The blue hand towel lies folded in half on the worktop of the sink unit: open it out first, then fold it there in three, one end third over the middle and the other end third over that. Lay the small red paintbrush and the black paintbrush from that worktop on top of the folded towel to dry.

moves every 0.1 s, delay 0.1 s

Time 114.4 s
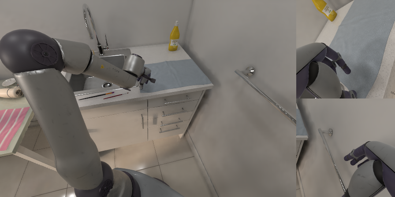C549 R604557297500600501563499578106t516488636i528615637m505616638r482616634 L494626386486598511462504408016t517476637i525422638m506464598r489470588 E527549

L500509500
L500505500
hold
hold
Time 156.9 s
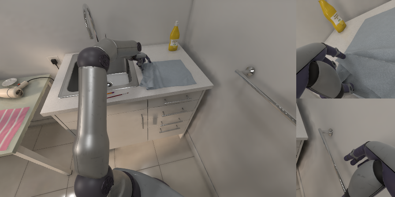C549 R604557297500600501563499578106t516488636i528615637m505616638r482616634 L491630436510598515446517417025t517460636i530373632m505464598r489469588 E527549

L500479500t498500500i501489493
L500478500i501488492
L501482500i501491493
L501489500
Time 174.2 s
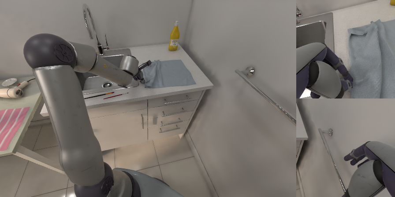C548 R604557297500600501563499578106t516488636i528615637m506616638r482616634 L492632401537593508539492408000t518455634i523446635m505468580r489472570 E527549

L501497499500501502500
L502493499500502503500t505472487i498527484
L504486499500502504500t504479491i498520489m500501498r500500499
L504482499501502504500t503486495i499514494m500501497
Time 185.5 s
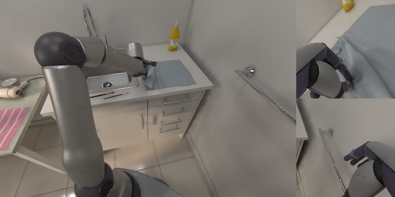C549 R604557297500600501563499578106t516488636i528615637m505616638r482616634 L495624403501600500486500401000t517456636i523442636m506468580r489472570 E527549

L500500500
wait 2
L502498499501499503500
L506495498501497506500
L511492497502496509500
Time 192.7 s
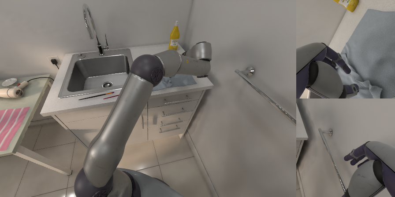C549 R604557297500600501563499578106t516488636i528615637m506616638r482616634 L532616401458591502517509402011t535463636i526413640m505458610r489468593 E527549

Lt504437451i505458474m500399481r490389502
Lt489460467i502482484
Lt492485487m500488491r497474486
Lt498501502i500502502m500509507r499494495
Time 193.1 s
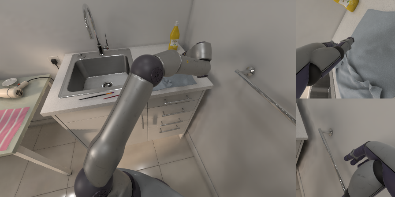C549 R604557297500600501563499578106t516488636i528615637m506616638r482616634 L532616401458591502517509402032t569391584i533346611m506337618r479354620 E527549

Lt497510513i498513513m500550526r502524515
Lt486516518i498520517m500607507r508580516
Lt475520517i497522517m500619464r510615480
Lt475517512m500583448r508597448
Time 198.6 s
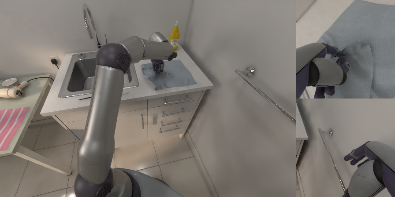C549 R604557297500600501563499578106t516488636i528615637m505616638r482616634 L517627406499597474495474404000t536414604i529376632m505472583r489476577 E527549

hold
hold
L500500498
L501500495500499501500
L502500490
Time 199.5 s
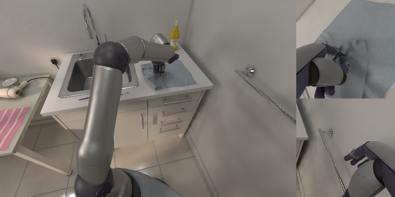C549 R604557297500600501563499578106t516488636i528615637m505616638r482616634 L518627402498597474496474404000t536414604i529376632m505472583r489476577 E527549

L502500492
L501500496
hold
L500500500
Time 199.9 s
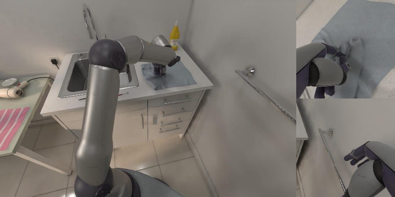C549 R604557297500600501563499578106t516488636i528615637m505616638r482616634 L519627397498597474496474403000t536414604i529376632m505472583r489476577 E527549

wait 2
L500497500
L501493500
L504488501
L508487501500501500500
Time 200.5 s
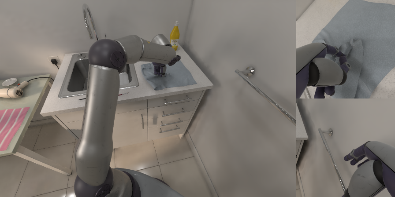C549 R604557297500600501563499578106t516488636i528615637m505616638r482616634 L519625397498597474496474404000t536414604i529376632m505472583r489476577 E527549

L515490500
L521494499
L522500499
L520505499
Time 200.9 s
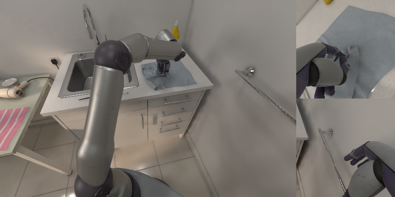C549 R604557297500600501563499578106t516488636i528615637m505616638r482616634 L525621397498597474495474404000t536414604i529376632m505472583r489476577 E527549

L514509499
L508511500
L504510500
L501508500
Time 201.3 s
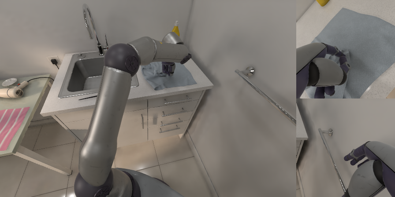C549 R604557297500600501563499578106t516488636i528615637m506616638r482616634 L531624397498597474495474404000t536414604i529376632m505472583r489476577 E527549

L500506500
L500504500
hold
hold
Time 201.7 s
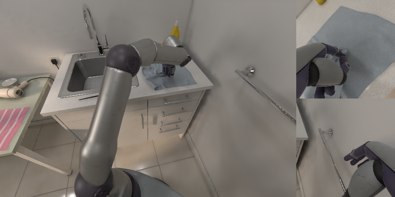C549 R604557297500600501563499578106t516488636i528615637m505616638r482616634 L532627397498597474495474404000t536414604i529376632m505472583r489476577 E527549

hold
L501500497
L502500494500500499500
L503500490
L504500486
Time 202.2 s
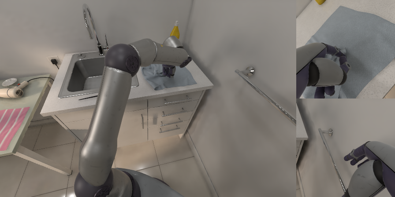C549 R604557297500600501563499578106t516488636i528615637m505616638r482616634 L532627396498597474495474404000t536414604i529376632m506472583r489476577 E527549

L504499483
L503500483
L502500487
L502500492
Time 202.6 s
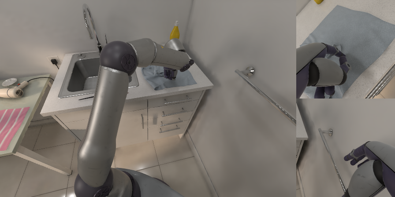C549 R604557297500600501563499578106t516488636i528615637m505616638r482616634 L534627389499597474495474403000t536414604i529376632m506472583r489476577 E527549

L501500496
hold
hold
hold
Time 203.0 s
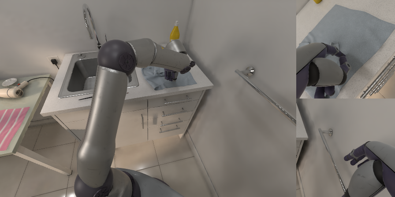C549 R604557297500600501563499578106t516488636i528615637m505616638r482616634 L534627387499597474495474404000t536414604i529376632m505472583r489476577 E527549

L499497501
L499493502500499500500
L500488504501497500500
L500486507502495501500
L500486511504492501500
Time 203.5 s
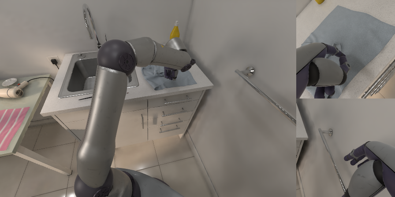C549 R604557297500600501563499578106t516488636i528615637m506616638r482616634 L534624388500597475497475403000t536414604i529376632m505472583r489476577 E527549

L500489513505490500500
L500491514506489500500
L501491514506488501500
L501493510504490501500
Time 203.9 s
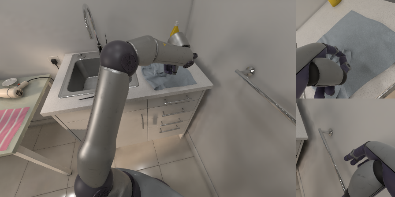C549 R604557297500600501563499578106t516488636i528615637m505616638r482616634 L534619394502598482511482402000t536414604i529376632m505472583r489476577 E527549

L501496506503494500500
L500498503
L500500501
hold
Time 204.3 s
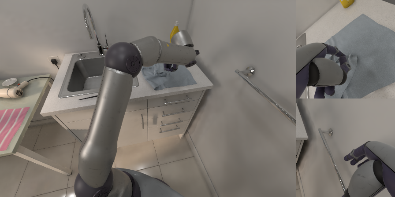C549 R604557297500600501563499578106t516488636i528615637m505616638r482616634 L534617397504599487521486403000t536414604i529376632m506472583r489476577 E527549

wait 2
Lt500507508i500502501m500500501
Lt496529525i499505503m500498505r500499502
Lt490567534i499508504m500496508r500497506
Lt484578525i499508504m500493512r500497507
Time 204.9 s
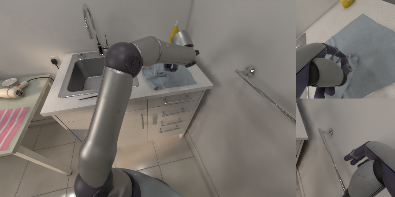C549 R604557297500600501563499578106t516488636i528615637m505616638r482616634 L534617397504599487521486403000t536418608i529377633m505472584r489476577 E527549

Lt484566509m500495509r500497507
Lt489541497m500495507r500496506
hold
hold
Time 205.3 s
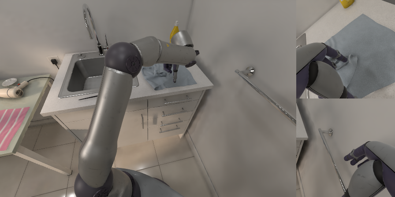C549 R604557297500600501563499578106t516488636i528615637m506616638r482616634 L534617397504599487521486403062t518504638i528385637m506465596r489471586 E527549

L500500503500497501500t499498500i499506501
L500501506501494501500t500491501i499511501
L501502511502490501500t500488501i499514501
L500502515502486502500t500488500i499511500
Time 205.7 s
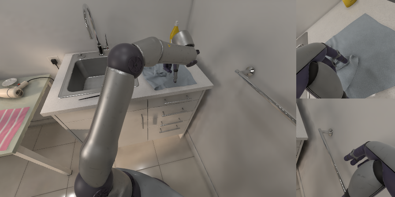C549 R604557297500600501563499578106t516488636i528615637m505616638r482616634 L534617398503599487525487404063t517507637i528391638m506464598r489469588 E527549

L501504517502485502500t499489500i499510500
L501503519503484502500t499489500i499510500
L501503519504483503500t500488500i499510500
L501503519504483503500t500490500i499510500
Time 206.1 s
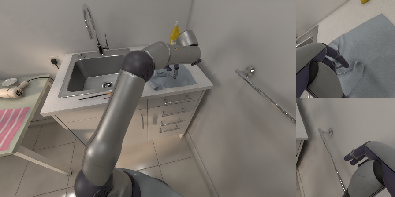C549 R604557297500600501563499578106t516488636i528615637m505616638r482616634 L534618406503600491546491412042t516493637i526406639m506464598r489469588 E527549

L501503519503483502500t500491500i499511500
L501504518503484502500t500491500i499511500
L499504513503485503500t500491500i499506500
L498503506502489502500t500499499i499505499
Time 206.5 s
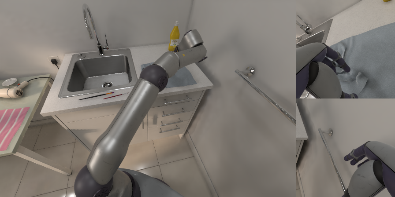C549 R604557297500600501563499578106t516488636i528615637m505616638r482616634 L535619414502600497567497426023t516481637i525419639m505464598r489469588 E527549

L498501501t501487497i498517496m500501497r500501497
L499500500t500498500i500501500m500500501r500500501
Lt501491499i500508498m500501498r500501498
Lt500504501i501492501m500500502r500500501
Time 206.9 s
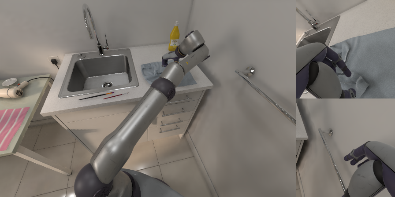C549 R604557297500600501563499578106t516488636i528615637m505616638r482616634 L534620416501600499574499433008t517472636i524430637m505464597r489470587 E527549

Lt500501501i500500501
L501501501502498499500t500501500i500499501
L500502501503496498500t501487497i499513497m500501497r500500498
L499504501505493496500t500498500i500501500m500499500r500499501
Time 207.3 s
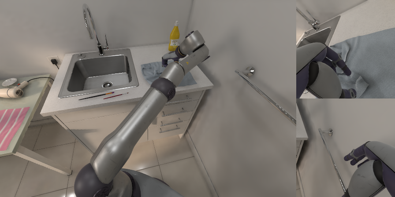C549 R604557297500600501563499578106t516488636i528615637m505616638r482616634 L534620416501600500575499434010t517472637i524428638m506464599r489470588 E527549

L499504501507491494500t500488498i499511497m500500498r500500498
L500506501508489493500t499504502i500494502m500499502r500500502
L499506501508489493500r500500501
L500507502508489493500
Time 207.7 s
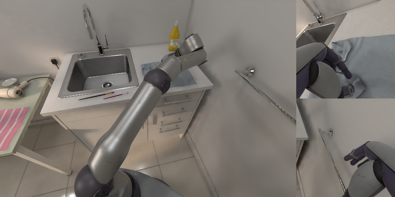C549 R604557297500600501563499578106t516488636i528615637m506616638r482616634 L534622417507599508582499442000t517464635i524436636m506464597r489469587 E527549

L500507502508489493500
L500509501506492495500
L500510501504495497500
L500509501
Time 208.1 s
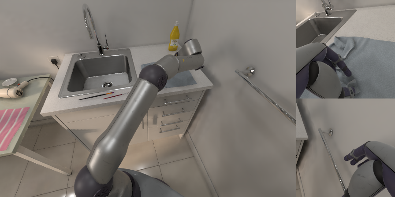C549 R604557297500600501563499578106t516488636i528615637m505616638r482616634 L534626418514596523590497457006t516469637i524429638m505464599r489469588 E527549

L500506500
L500503500
hold
hold
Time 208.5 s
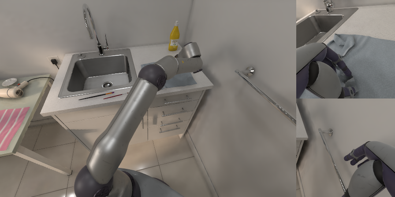C549 R604557297500600501563499578106t516488636i528615637m506616638r482616634 L534628418515596525591496459006t516469637i524429638m506464599r489469588 E527549

hold
L500501500
L500502500500500499500
L499504501
L498505502
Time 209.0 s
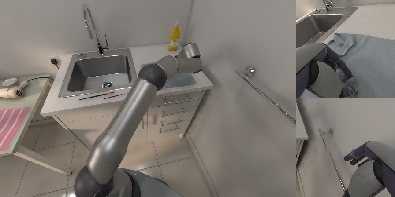C549 R604557297500600501563499578106t516488636i528615637m505616638r482616634 L534629418516596525591496459006t516469637i524429638m505464599r489469588 E527549

L498505501500499500500
L499503500
hold
hold
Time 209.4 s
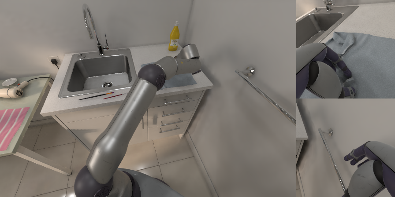C549 R604557297500600501563499578106t516488636i528615637m506616638r482616634 L534631419516596525591496459006t516469637i524429638m506464599r489469588 E527549

hold
Lt500494500i499505500
hold
Lt500494500i499505500
Lt500494500i499505500
Lt500494500i500505500
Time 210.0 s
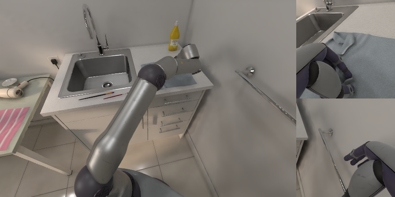C549 R604557297500600501563499578106t516488636i528615637m506616638r482616634 L534631419516596525591496459000t517464637i524434638m506463599r489469588 E527549

Lt500494500i500506500
Lt500493499i500506500
Lt499492499i499506500
Lt499492499i499506499
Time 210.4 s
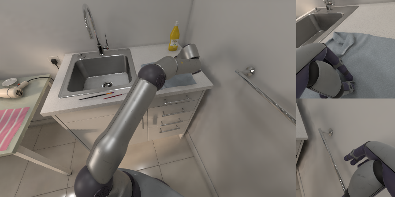C549 R604557297500600501563499578106t516488636i528615637m506616638r482616634 L534631419516596525591496459000t518460638i523441639m505463600r489469588 E527549

L499499500500501500500t499492499i500506498
L499496500499502501500t499490499i500506498
L500493499498503501500t499491498i500505499
L501490496498505502500t501477491i498519492m500502496r500501497
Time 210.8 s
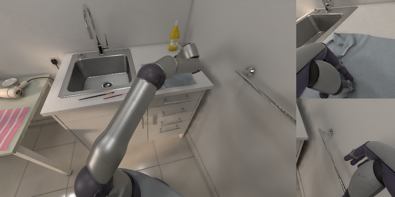C549 R604557297500600501563499578106t516488636i528615637m505616638r482616634 L534630419515596523591496458000t517459639i523443639m506462600r489469588 E527549

L500487494497508503500t503463483i497533482m500502495r500502495
L501488494497509503500t505456477i497540475
L501492495497507502500m500502495r500501495
L501494497498505501500t505457478i497539476m500502495r500501495
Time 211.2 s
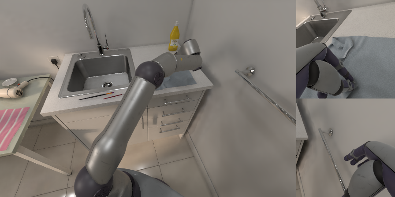C549 R604557297500600501563499578106t516488636i528615637m506616638r482616634 L534625416514597518585497448000t517458638i523444638m506463598r489471584 E527549

Lt505457478r500501495
L500499499m500502495r500501495
Lr500501495
L500500500r500501495
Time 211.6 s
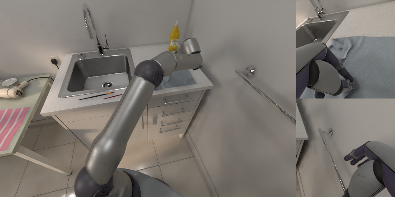C549 R604557297500600501563499578106t516488636i528615637m505616638r482616634 L534624415514598516584497445000t516457638i523444638m505463597r489472577 E527549

Lm500502495r500500495
hold
Lm500502495r500499497
hold
Lm500502495
L497498499500502501500
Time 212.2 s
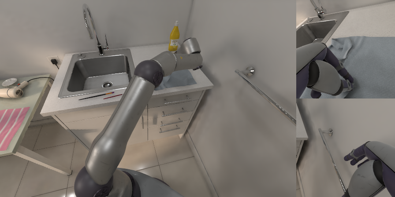C549 R604557297500600501563499578106t516488636i528615637m506616638r482616634 L534624415514598516584497445000t515457638i523446638m506463596r489472571 E527549

L494494497499504501500m500502495
L488488494498507502500
L482483491498510503500
L478480488498512503500m500502495
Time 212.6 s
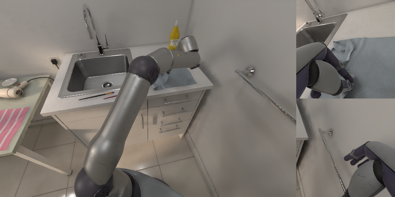C549 R604557297500600501563499578106t516488636i528615637m506616638r482616634 L530620413513598513579498439000t514457638i523446638m506463596r489472571 E527549

L477480487497513502500
L475481487498514503500
L474484486498513503500
L473485485498513502500
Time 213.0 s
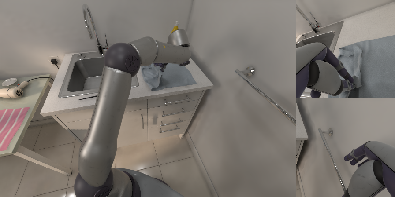C549 R604557297500600501563500578106t516488636i528615637m505616638r482616634 L519612407510599508565500424000t514457638i523446638m505463595r489472571 E527549

L473487485498513502500
L480491485498513503500
L492496487498512504500
L506502489498510506500
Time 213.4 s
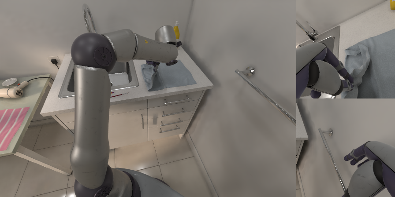C549 R604557297500600501563500578106t516488636i528615637m506616638r482616634 L510607401508600504551500414000t514457638i523446638m505463595r489472571 E527549

L519508491498509507500
L528514493498507506500
L529517496499505505500
L529520497499504505500
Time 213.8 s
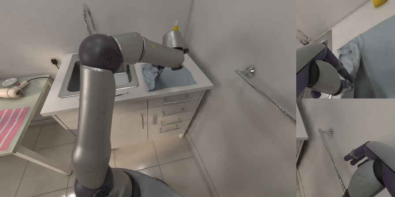C549 R604557297500600501563499578106t516488636i528615637m505616638r482616634 L518611397498600501538501408000t514457638i523446638m505463595r489472571 E527549

L526521498499503504500
L523521499499503503500
L520520500500502503500
L517518500500501502500
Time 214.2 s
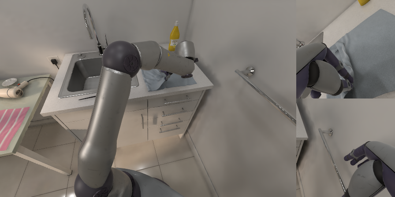C549 R604557297500600501563499578106t516488636i528615637m506616638r482616634 L528620396492600500534502406000t514456638i523446638m505463595r489472571 E527549

L515517501500501502500
L510513501500501501500
L507509500
L504505500
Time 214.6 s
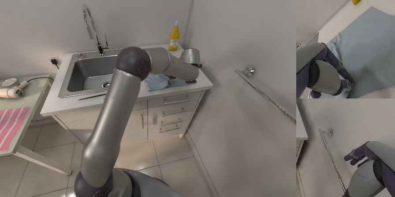C549 R604557297500600501563499578106t516488636i528615637m505616638r482616634 L534627396490599500533503405000t514456638i523446638m506462595r489472571 E527549

hold
hold
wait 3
L500500500500500501500
L501501500
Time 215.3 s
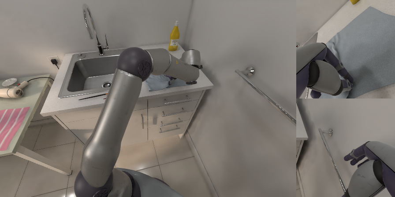C549 R604557297500600501563499578106t516488636i528615637m505616638r482616634 L535628396490599500532503405000t514456638i523446638m505462595r489472571 E527549

L502502500
L501503499
L501503499
hold
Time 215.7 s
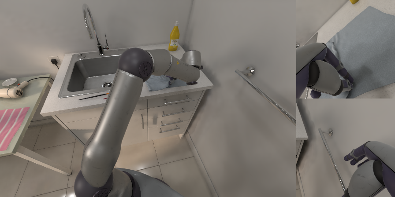C549 R604557297500600501563499578106t516488636i528615637m506616638r482616634 L535629396489599500533503405000t514456638i523446638m505462595r489472571 E527549

Lm500502495
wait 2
Lt507462482i498532480m500501496r500500501
Lt504482492i499513493m500502499r500500508
Lt503506499i501490500m500501502r500500513
Lt502515499i502482501m500501503r500499513
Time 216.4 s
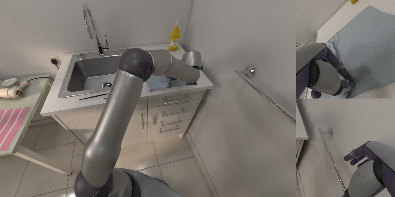C549 R604557297500600501563499578106t516488636i528615637m506616638r482616634 L535629396489599500532503405000t514456638i523445638m506462595r489472573 E527549

Lt502517499i502480500m500500502r500497510
Lt499513500i501487500m500500502r500497506
Lt499504500i500497500m500500501
Lt500499500
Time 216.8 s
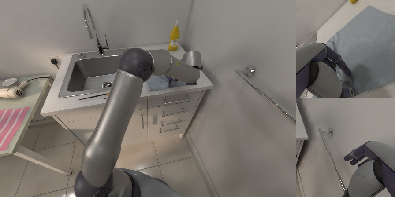C549 R604557297500600501563499578106t516488636i528615637m505616638r482616634 L535629396489599500532503405010t517471636i525426638m505463598r489470587 E527549

Li500502500
Lt500499500
Li500501500
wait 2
L501497500t500505500i500495500
L502493501
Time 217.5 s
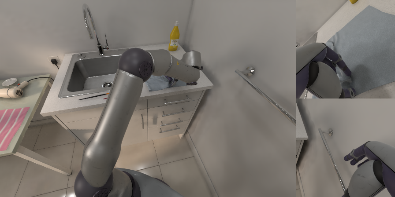C549 R604557297500600501563499578106t516488636i528615637m506616638r482616634 L535629396489599500532503405008t516471636i524428638m506464598r489469588 E527549

L500486504500498498500
L495480508500495497500i500498500
L485478515501493497500
L475481521501491496500
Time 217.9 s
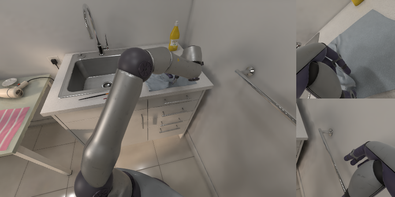C549 R604557297500600501563499578106t516488636i528615637m506616638r482616634 L535624397491600500535503406015t516475637i525423638m505464598r489469588 E527549

L466486527501491495500
L462492531501491496500
L463498532501491497500
L465503532501491498500
